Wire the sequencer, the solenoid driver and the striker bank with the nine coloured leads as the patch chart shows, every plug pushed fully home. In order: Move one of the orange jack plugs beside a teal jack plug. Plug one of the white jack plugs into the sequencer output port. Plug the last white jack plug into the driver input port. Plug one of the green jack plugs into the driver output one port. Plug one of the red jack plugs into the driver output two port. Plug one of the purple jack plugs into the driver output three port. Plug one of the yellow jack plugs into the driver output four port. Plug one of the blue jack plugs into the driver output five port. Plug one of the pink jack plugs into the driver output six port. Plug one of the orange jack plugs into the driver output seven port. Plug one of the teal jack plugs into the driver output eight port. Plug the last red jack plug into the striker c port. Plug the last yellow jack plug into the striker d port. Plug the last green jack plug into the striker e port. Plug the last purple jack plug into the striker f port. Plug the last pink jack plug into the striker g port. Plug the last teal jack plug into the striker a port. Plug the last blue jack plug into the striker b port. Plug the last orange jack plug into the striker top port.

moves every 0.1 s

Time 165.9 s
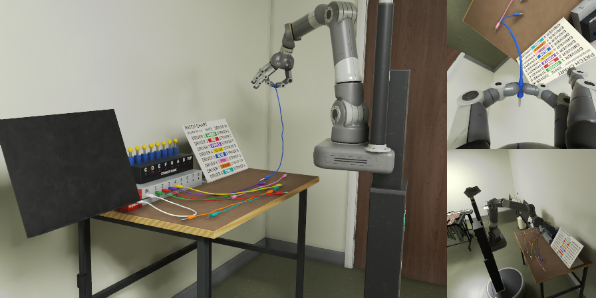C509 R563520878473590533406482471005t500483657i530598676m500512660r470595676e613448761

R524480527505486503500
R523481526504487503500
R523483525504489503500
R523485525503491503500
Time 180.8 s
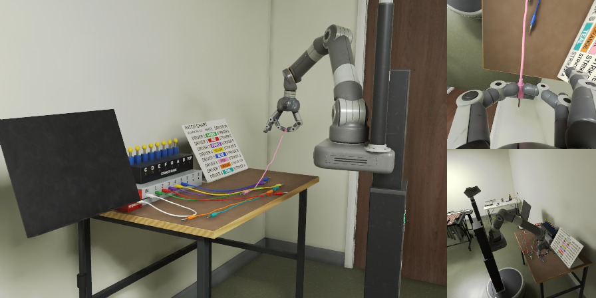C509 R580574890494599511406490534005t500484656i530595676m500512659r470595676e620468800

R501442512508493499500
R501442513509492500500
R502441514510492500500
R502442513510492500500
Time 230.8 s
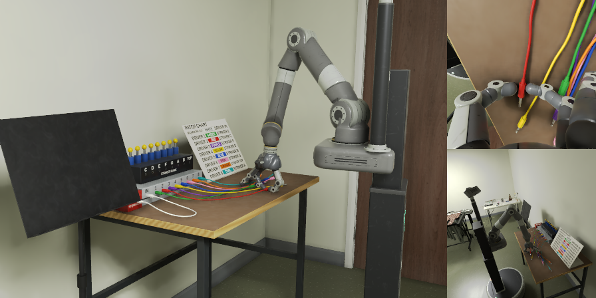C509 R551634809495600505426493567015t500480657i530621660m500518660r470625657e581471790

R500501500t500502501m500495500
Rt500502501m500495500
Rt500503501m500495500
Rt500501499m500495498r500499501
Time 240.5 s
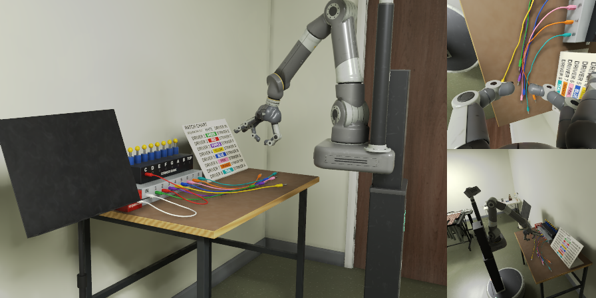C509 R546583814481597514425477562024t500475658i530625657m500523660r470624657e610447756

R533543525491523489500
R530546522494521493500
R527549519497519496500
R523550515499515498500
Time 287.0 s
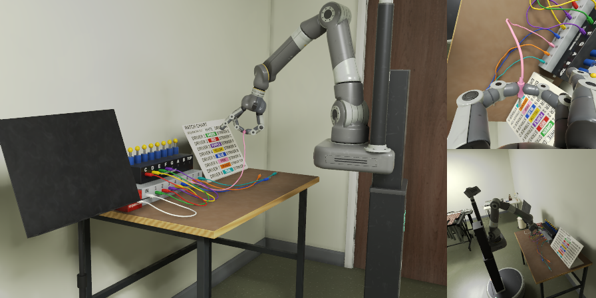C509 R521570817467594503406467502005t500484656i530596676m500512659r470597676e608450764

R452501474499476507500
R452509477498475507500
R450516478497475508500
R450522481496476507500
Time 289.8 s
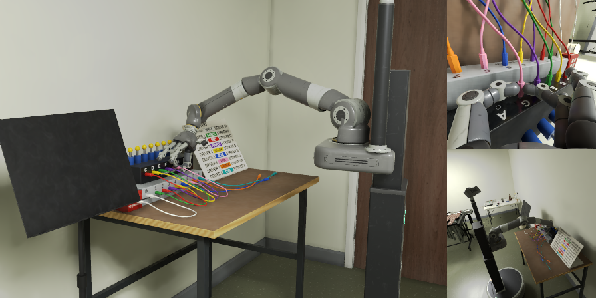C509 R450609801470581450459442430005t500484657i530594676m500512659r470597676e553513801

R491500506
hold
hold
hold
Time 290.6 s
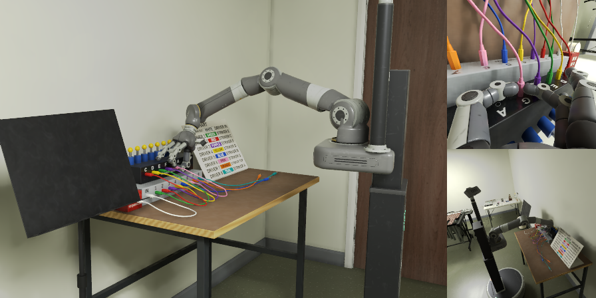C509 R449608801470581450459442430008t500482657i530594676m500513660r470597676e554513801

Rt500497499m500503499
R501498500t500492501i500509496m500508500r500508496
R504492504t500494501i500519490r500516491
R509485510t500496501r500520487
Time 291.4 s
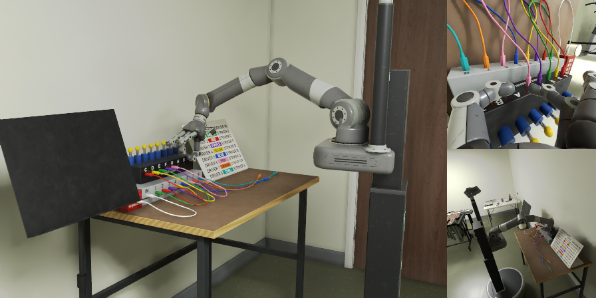C509 R463597813472584453458445427024t500475658i530621660m500522660r470618663e563501803

R542484536511503492500i500503497r500505496
R543489537512508490500r500505496
R543492537511514489500i500501499r500505496
R543495537510518490500i500503497r500503497
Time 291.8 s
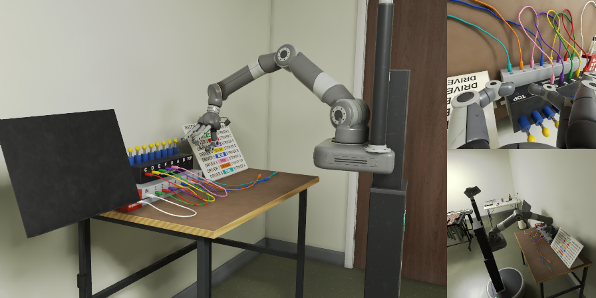C509 R481592829479593471443464426024t500475658i530620661m500523660r470623659e571487800

R544499537510520490500i500503497
R545502537509520489500i500505496
R544504536508520489500i500503497
R543507536507520489500
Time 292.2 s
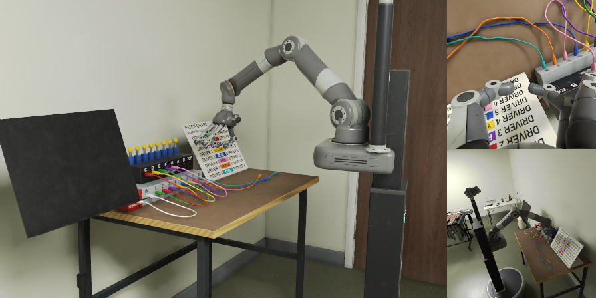C509 R501592846487599489419483444024t500475658i530622660m500523660r470624657e576479796

R544510535505520491500i500504496
R545512535503519493500i500503497
R546514534502519496500
R545516533501519499500
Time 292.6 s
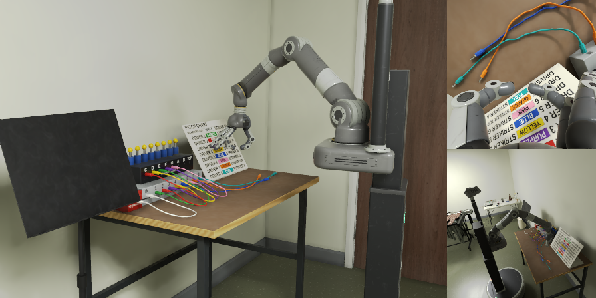C509 R521597862495600496404494471024t500475658i530620661m500523660r470625657e579479798

R545517532501519500500i500503497
R545518532501519500500
R545520530501519501500i500503497
R546521530501520501500i500503497
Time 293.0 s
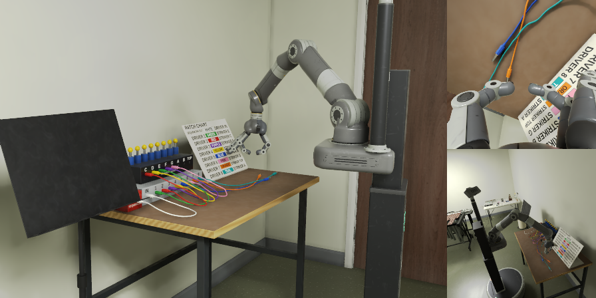C509 R541606876494600498400494501024t500475658i530618663m500523660r470625657e585482804

R545522529501522500500i500503497
R544522529501522500500i500503497
R541522526501521500500i500504496
R537521523501520500500
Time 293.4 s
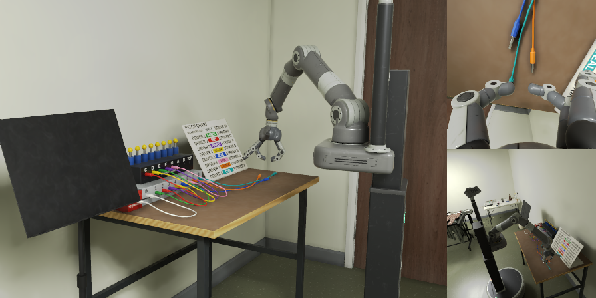C509 R560616889493600501406493533024t500475658i530615665m500523660r470625657e590489812

R524516515501512500500i500506495
R511509507501504500500
R503502502
R501500499501500500500i500505496
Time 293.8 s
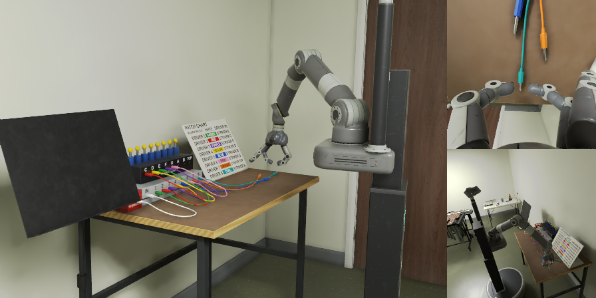C509 R567620893494600503410493544024t500475658i530618663m500523660r470625657e592492815

Ri500505496
R499500500i500505496
R499501500i500505496
R499508499500501500500
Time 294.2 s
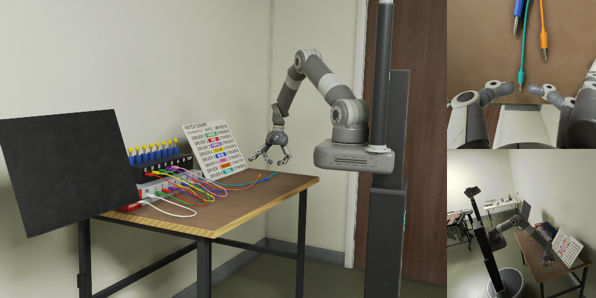C509 R567621893493600503410493544024t500475658i530623659m500523660r470625657e592492815

R499516499500502500500
R499522500500502500500
R499522500500502500500i500502498
R500519499
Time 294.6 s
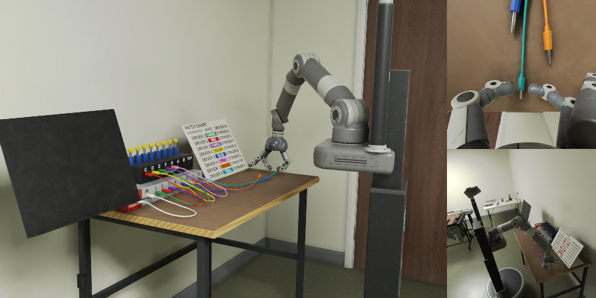C509 R567629893494600503412493547024t500475658i530623659m500523660r470625657e591497817

R500515499t500504500i500502498m500496500
R500511499t500505500m500495500
R500507500
R500503500t500504500m500495500
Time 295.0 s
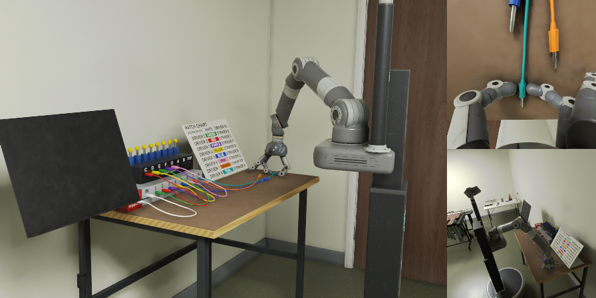C509 R567634893494600503412493547016t500479657i530622659m500519660r470625657e590500819

Rm500495500
R500502500t500503500m500495500
Rt500503500m500495500
Rt500498501m500499500
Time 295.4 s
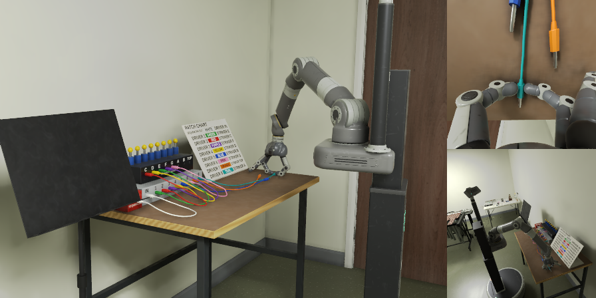C509 R567634893494600503412493547009t500482657i530622659m500514660r470625657e590500819

R500500499t500504497i500500499m500490494r500497503
R499493498t500511493i500497502m500480487r500493506
R497482495t500516490i500494505m500474482
R489467485500499500500i500494505m500477484r500492506
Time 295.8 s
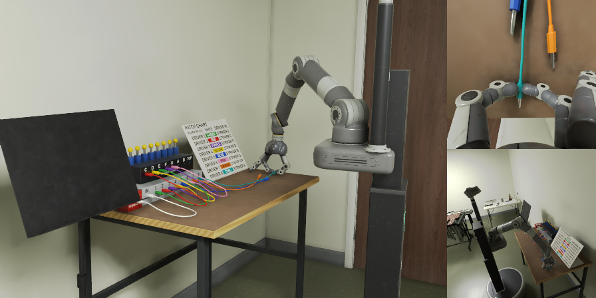C509 R566631892494600503412493547005t500483656i530616665m500511658r470619662e590497817

R481458475501497501500t500517491i500495504m500476484r500492506
R476455469501495502500i500496503r500492506
R474456467501492503500i500496503m500475484r500492505
R473458467501489504500r500492505
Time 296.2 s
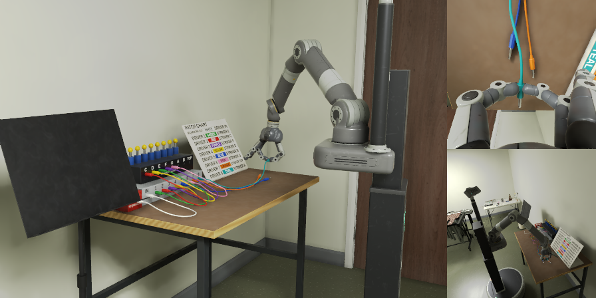C509 R557612879490599505409489540005t500484656i530610669m500512659r470610668e590480805

R472459467500487504500r500492505
R471460466500486504500i500499501r500492505
R469461466500486505500
R468463466500486505500
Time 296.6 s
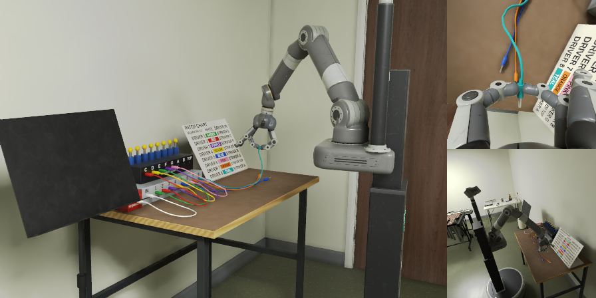C509 R544594864482598504404482520005t500484657i530608671m500512659r470601674e594467792

R468464466500485505500
R466466465499485506500
R465469465499484506500
R462472465499483506500
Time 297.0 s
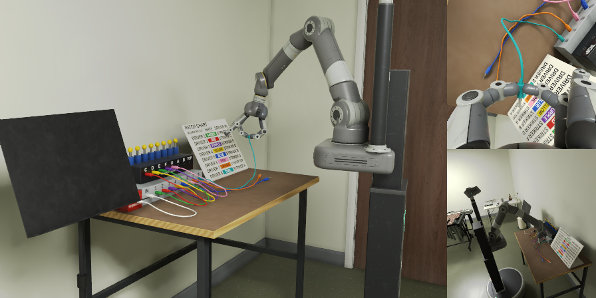C509 R529579849474597500404474497005t500484657i530607671m500512659r470600675e597460782

R460476464498483507500
R459483463498482507500
R457489463498480507500
R455499464497479507500
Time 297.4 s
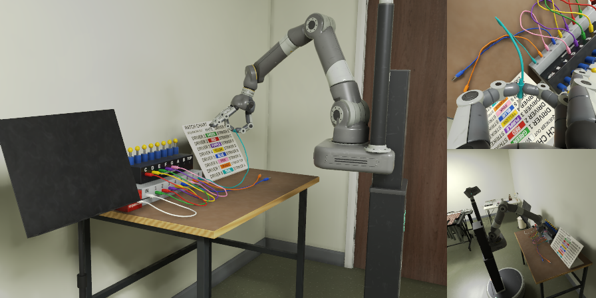C509 R510571832466593489411464471005t500484657i530606671m500512659r470600675e596459780

R455508466496479507500
R456518468496479508500e480520522
R458526470496479507500e476526526
R460533473495480506500e474533531
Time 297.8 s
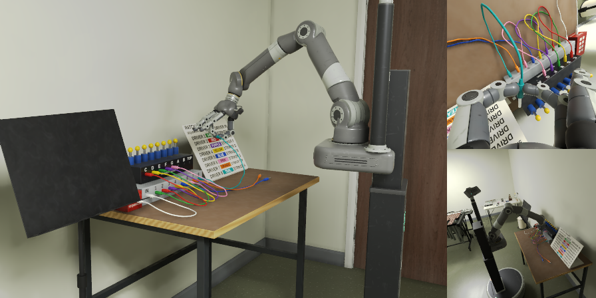C509 R491578817464589472429454447005t500484657i530606671m500512659r470600675e587467789

R462538477495481506500
R464542481495481506500
R465544483495482505500
R467543488496485504500
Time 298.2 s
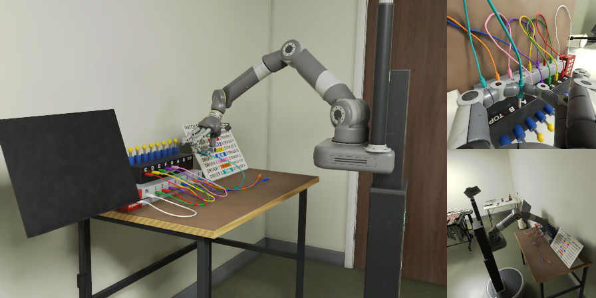C509 R475596807468584455451445433005t500484657i530606671m500512659r470600675e573488802

R470538492497489503500
R479527497499495502500
R487515501
R495505502
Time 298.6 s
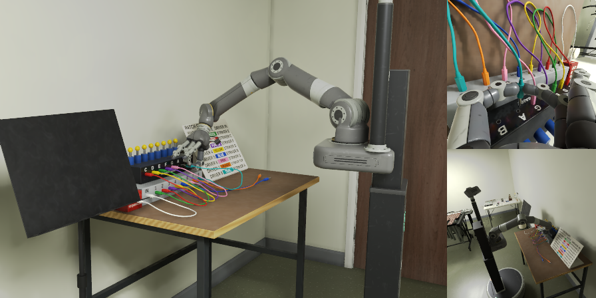C509 R465608805471581449459442429005t500484657i530606671m500512659r470600675e563504805

hold
hold
hold
hold
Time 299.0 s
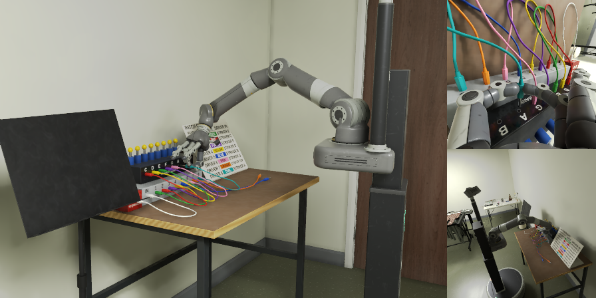C509 R464608806471581450459442429005t500484657i530606671m500512659r470600675e564504805

hold
hold
R498500502
R495500503
R493501504
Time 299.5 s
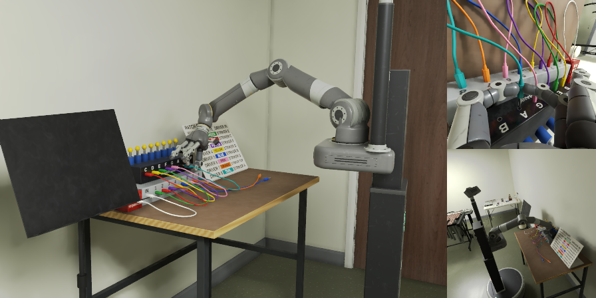C509 R463608807470581450459442430005t500484657i530606671m500512659r470600675e563505805

R492501504
R491500506
R490499506
R490500506
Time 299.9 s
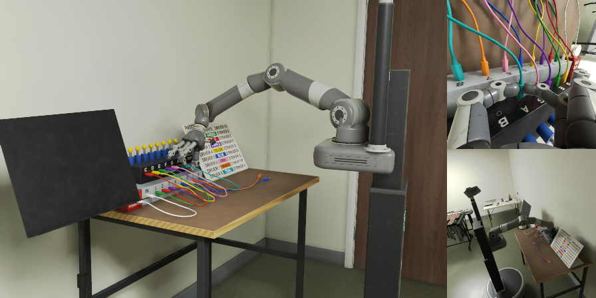C509 R459609809471581450459442430005t500484657i530606671m500512659r470600675e560509805

R489499507
R489500507
R489500507
R489499508
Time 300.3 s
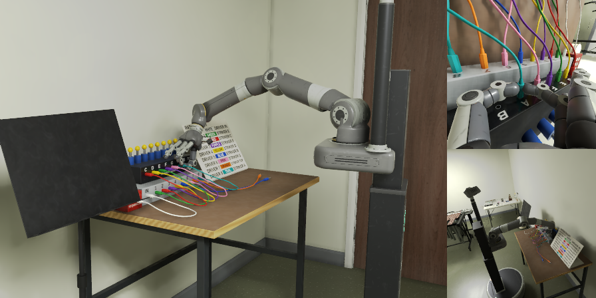C509 R456609811471581450459442430005t500484657i530606671m500512659r470600675e557513804

R491500506
R494499504
hold
hold
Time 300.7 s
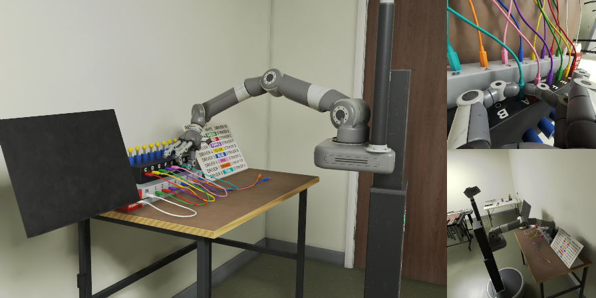C509 R455609811471581450459442430005t500484657i530606671m500512659r470600675e556515804

R498499502t500508496i500501500m500486492
R502499500t500499500m500499500
R502499500t500499500m500501500
Rt500497499i500500501m500502499
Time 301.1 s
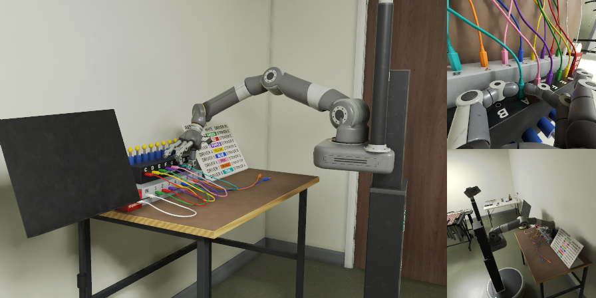C509 R455608811470581450459442430008t500482657i530607671m500514660r470600675e557513804

Rt500497499i500498502m500503499
R501498500t500492501i500505497m500509500r500507496
R504492503t500493501i500510493r500514491
R508485506t500496501i500509493r500515490
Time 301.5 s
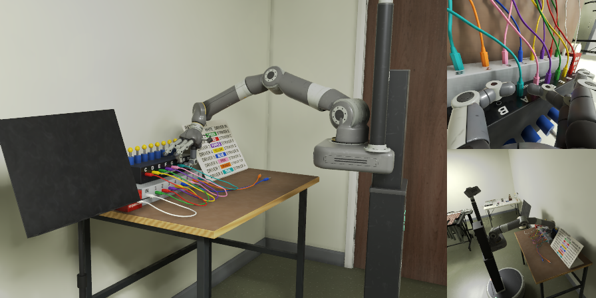C509 R457606812471581450459442430023t500476658i530613667m500521660r470608669e558512804

R518479500500502501500i500508494m500502500r500514490
R528475492500505501500i500508493r500512490
R534474487499509501500i500509492r500509492
R533476486499513501500i500505495r500506495
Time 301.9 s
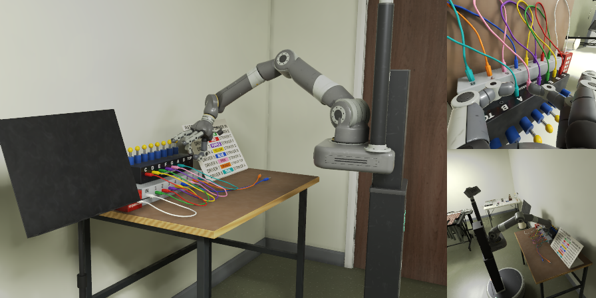C509 R469596809464581453453441435024t500475658i530619662m500522660r470622659e570495805

R533478486499516501500i500503497
R536476487500518501500r500502499
R541475487500520501500i500503497e543449472
R545474488500521501500i500504497e544452466
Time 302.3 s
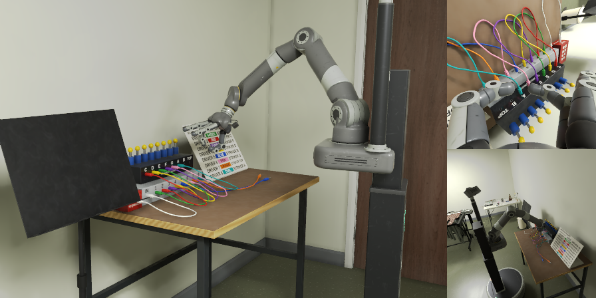C509 R485585803450580467437440451024t500475658i530616664m500522660r470625657e589472796

R548474491499522501500e546456461
R550475495499522501500
R549477498500522501500i500505496
R549480502501522500500i500505496
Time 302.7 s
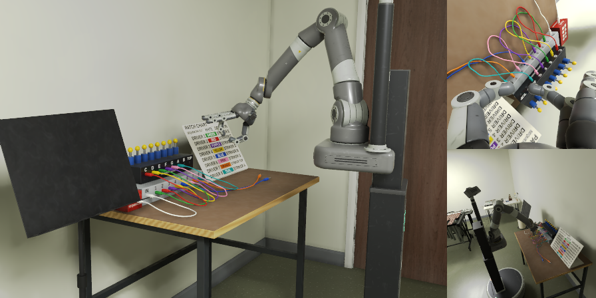C509 R507574802440579487425438476024t500475658i530622660m500522660r470625657e608454776

R550482507501522498500
R549484513500523496500
R547488518500523492500i500502498
R544492523499523489500
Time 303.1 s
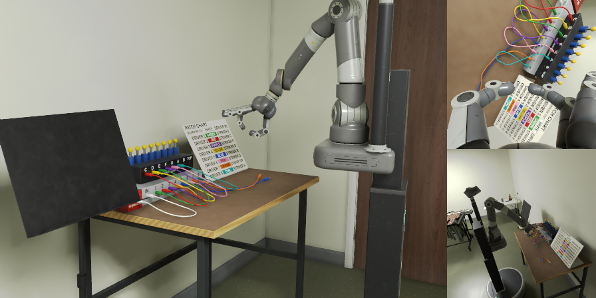C509 R529568809445583509417445504024t500475658i530623659m500522660r470625657e614446749

R538497527498522488500
R532502529497520488500i500503497
R528505531496519488500
R524510533495519489500
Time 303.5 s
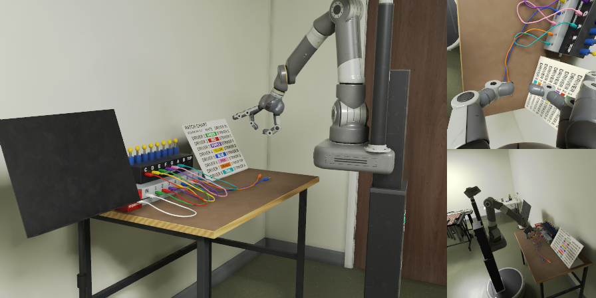C509 R543569822464592518414460533024t500475658i530622659m500522660r470625657e615445746

R521514534495518490500
R519519537494517489500
R516527542492516488500
R513536545492512489500
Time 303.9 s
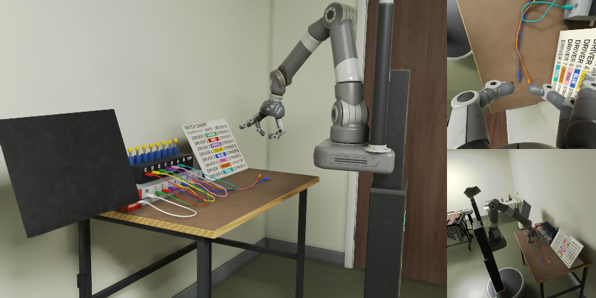C509 R552579839483598514421478557024t500475658i530622659m500522660r470625657e613449765

R509543544492507489500
R505547539493502491500
R501551534496500494500
R500553528498500497500
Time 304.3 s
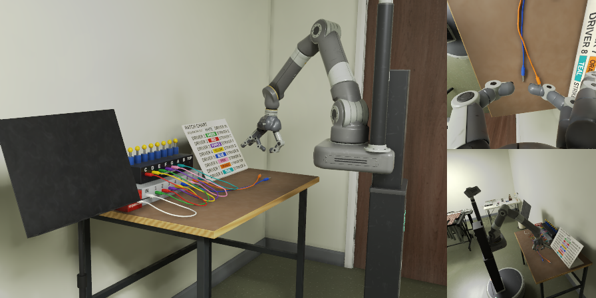C509 R554600855494600505422492562024t500475658i530622659m500522660r470625657e605463792

R499554521
R498548514
R499537508501499500500
R500524503
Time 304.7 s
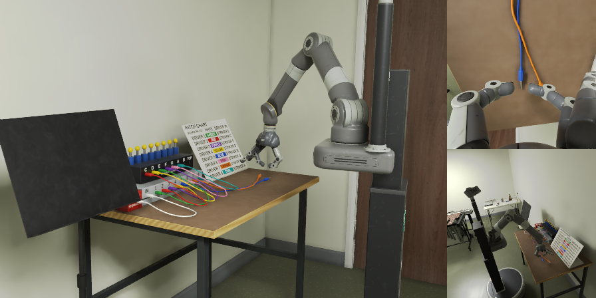C509 R554619860494600504422493562024t500475658i530622659m500522660r470625657e600476805

R499512501
hold
hold
hold
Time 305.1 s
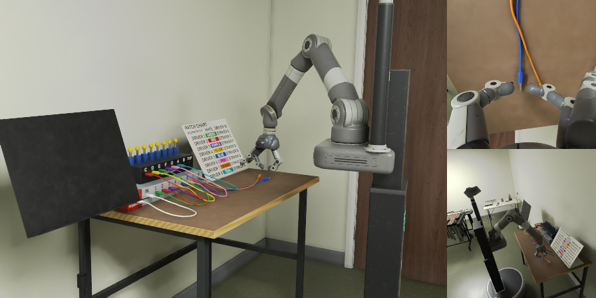C509 R553620860494600504421493561024t500475658i530622659m500522660r470625657e599477806

R500508500500499500500
R500517499500498500500
R500522500500498500500
R500523500500498500500
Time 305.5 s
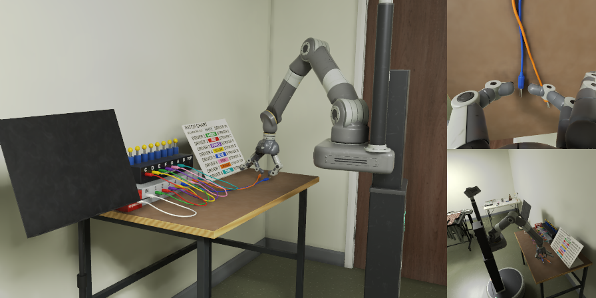C509 R553628860494600504420493559024t500475658i530622659m500522660r470625657e598481809

R500520500
R500516499t500504500i500502498m500496500
R499510499t500505500m500495500
R499507499m500495500
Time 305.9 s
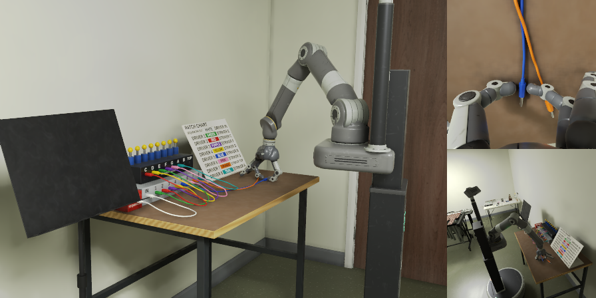C509 R553634859494600504419493559017t500478658i530622660m500519660r470625657e596486812

R500503500t500504500i500503497m500495500
Rm500495500
Rt500503500m500495500
Rt500503500m500495500
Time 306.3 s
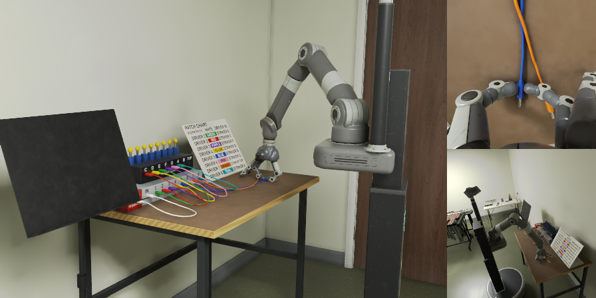C509 R553634859494600504419493559010t500481657i530621660m500514660r470625657e596486812

Rt500501499m500496498
R500500500t500507496i500500499m500486491r500497503
R499493499t500513492i500497503m500477484r500493506
R497482496t500516490i500494505m500475482r500491508
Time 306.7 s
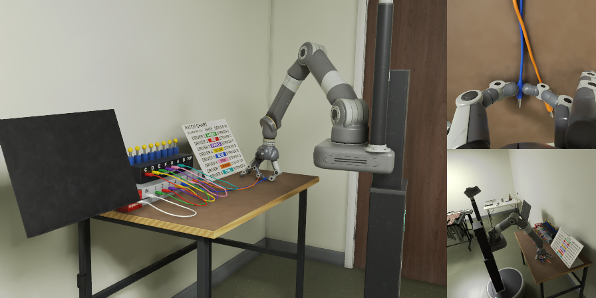C509 R553632859494600504419493559005t500483657i530617663m500511659r470621661e596485812

R491466487500499500500t500517490i500494505m500475483r500492506
R484455479500496500500i500493505m500475484r500492506
R480450475501492500500t500516491i500494504r500493505
R479451474501489500500i500496503r500497502
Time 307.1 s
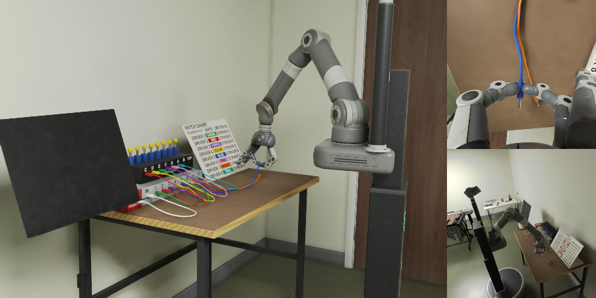C509 R547615852493600505416492554005t500483657i530610669m500511659r470609670e597473801

R478453474501486502500i500495503m500474483
R477454473501484503500
R476455473501483504500i500498501
R474456473501482505500i500497502
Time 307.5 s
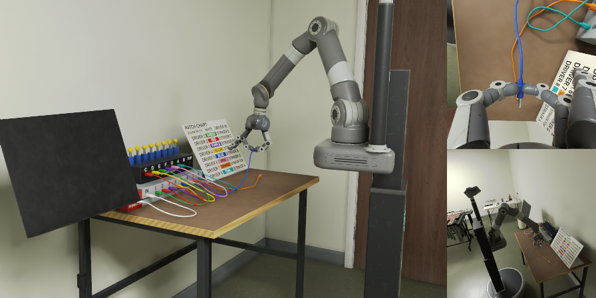C509 R535592838487599506405486529005t500483657i530606671m500511659r470605672e602461787

R473458472501481506500
R471460472501481506500
R467463472500479507500
R464467472499478508500i500501499
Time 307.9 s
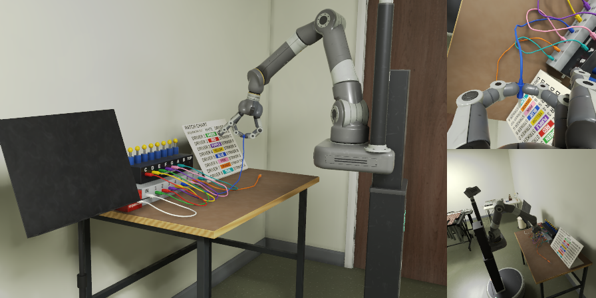C509 R522575826476597502403476499005t500483657i530603673m500511659r470605672e607455778

R463475475499478508500
R462484477498477508500e503507517
R461495481497477509500i500498501
R462505485496477509500
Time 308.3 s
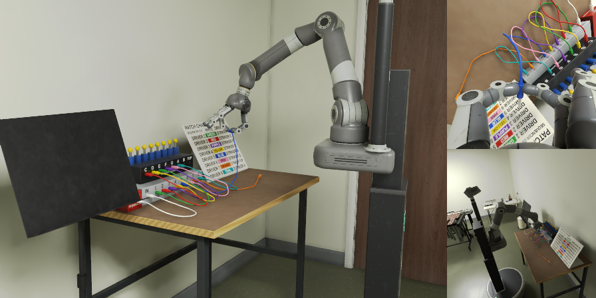C509 R505570816466593489413464467005t500483657i530603673m500511659r470605672e607457783

R462516488496477508500i500496502
R462525491495477508500
R463534495494477507500e474544544
R465540499494478507500i500497501e463546534
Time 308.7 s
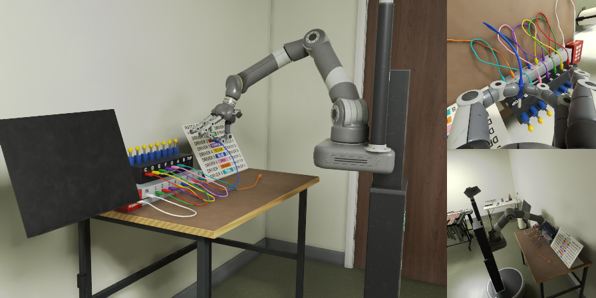C509 R489582812464588469433453442005t500483657i530600674m500511659r470605672e599474802

R466544502494478506500e456548525
R468546504494479506500e452551519
R471545507495483505500i500497501e457554516
R474541508497488503500
